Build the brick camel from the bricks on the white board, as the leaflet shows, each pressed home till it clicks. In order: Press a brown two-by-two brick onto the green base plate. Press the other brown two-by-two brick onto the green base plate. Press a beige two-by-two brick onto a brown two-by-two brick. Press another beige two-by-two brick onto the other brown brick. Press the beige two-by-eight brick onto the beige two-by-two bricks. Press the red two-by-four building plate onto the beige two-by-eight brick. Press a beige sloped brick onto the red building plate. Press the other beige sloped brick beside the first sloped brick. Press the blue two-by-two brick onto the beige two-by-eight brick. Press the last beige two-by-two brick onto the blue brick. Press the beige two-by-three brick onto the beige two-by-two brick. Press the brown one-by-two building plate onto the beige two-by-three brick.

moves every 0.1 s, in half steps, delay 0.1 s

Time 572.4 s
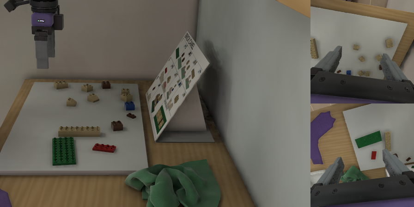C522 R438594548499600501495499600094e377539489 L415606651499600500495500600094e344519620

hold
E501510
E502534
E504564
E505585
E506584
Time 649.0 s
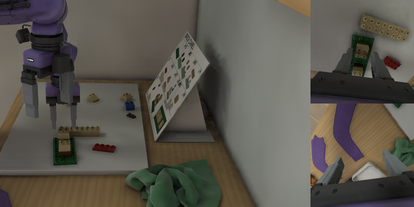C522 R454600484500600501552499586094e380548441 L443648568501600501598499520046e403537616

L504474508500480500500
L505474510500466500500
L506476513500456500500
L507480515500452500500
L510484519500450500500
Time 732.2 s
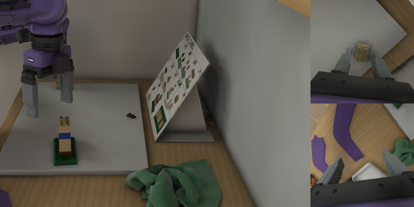C522 R454600484500600501552499586094e380548441 L417654690499600500447500585049e335618685

L501532498
L500526500
hold
hold
hold
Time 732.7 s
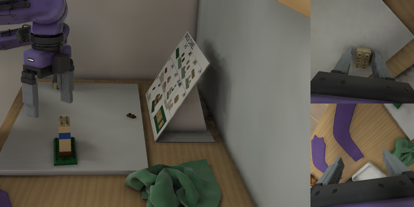C522 R454600484500600501552499586094e380548441 L417660690499600500447500585049e334622683

hold
L500500500500500500460
L500500500500500500460
L499500502500500500468
hold
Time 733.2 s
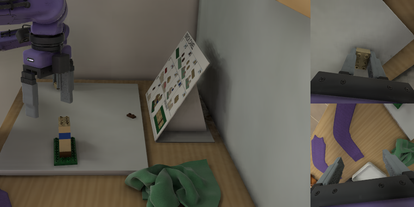C522 R454600484500600501552499586094e380548441 L417661690499600500447500585031e334622683

hold
hold
hold
L500492500
L500480500
L500460500
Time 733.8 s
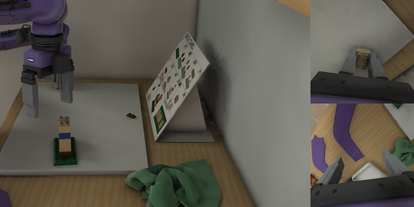C522 R454600484500600501552499586094e380548441 L417660690499600500447500585031e334622683

L500440500500502500500e505470517
L499414502500512500500
L497396503500524500500
L497380503500534500500e516440527
L499376497499540502500
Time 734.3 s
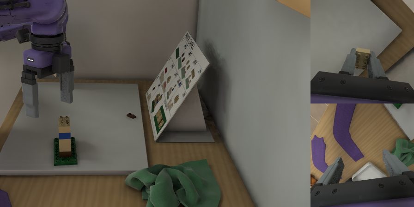C522 R454600484500600501552499586094e380548441 L416646691499600500453500588031e335616686

L503378484499542502500
L510388465499544502500
L516416436500544500500
L522446408500544500500
L525474388500544500500
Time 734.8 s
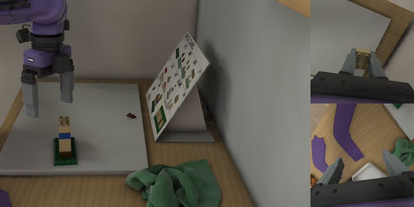C522 R454600484500600501552499586094e380548441 L418625685499600500479500598031e339603691

L526488380499544502500
L526496378500544500500
L526500378498542499500
L527502376498542499500
L526502373498542499500
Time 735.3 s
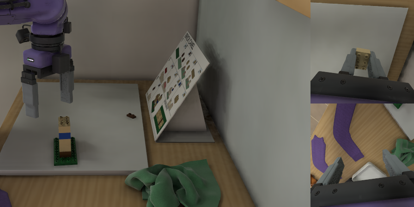C522 R454600484500600501552499586094e380548441 L423623662499600501508499600031e348593693

L527502371498544499500
L525504369498544499500
L527502370498544499500
L529502370498544499500
L530500373496542499500
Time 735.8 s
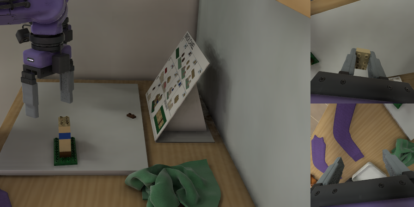C522 R454600484500600501552499586094e380548441 L428623637498600502537499593031e362577691

L528500374496542499500
L528500374496542499500
L526498373496544499500
L526500373498544499500
L526500373498544499500
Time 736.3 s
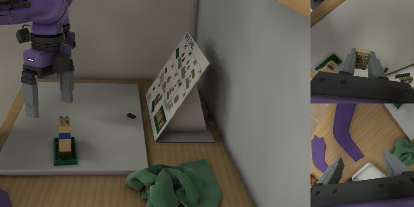C522 R454600484500600501552499586094e380548441 L433623613498600502562500579031e381561681

L527502371499544497500e588472413
L527504371496544499500
L527504371496544499500
L528500374496542499500e575496403
L528498374499542497500
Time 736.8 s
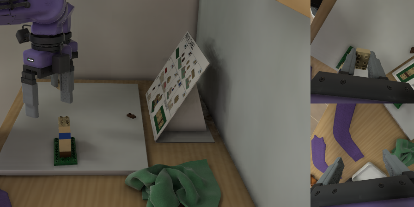C522 R454600484500600501552499586094e380549441 L438624588499600502582500557031e399555663

L528496374499542497500
L528496374499544497500e558512396
L528498374498542499500
L529504377496538499500
L527514382496530499500
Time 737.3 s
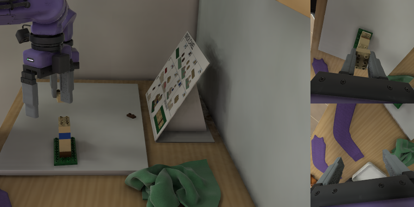C522 R454600484500600501552499586094e380548441 L443623564499600502595500532031e411555643

L521532406497520497500e530532415
L515546433
L511546464499504497500
L510538484
L506524496
